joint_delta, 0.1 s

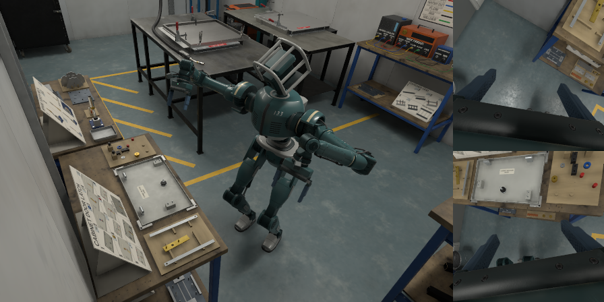R joints 83 88 -44 116 -79 93 31, 395 -383 267, 52 17 -84, 5 -98 -17, 110. L joints 100 71 -72 109 -95 94 38, 477 351 221, 44 0 -90, 1 -100 0, 110. Torso joints 338. Base. Camera 1284 681 1055, -61 -49 -62, -66 75 5

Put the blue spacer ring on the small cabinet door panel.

R538409422490426524557500 L497502499503499496500500 T503
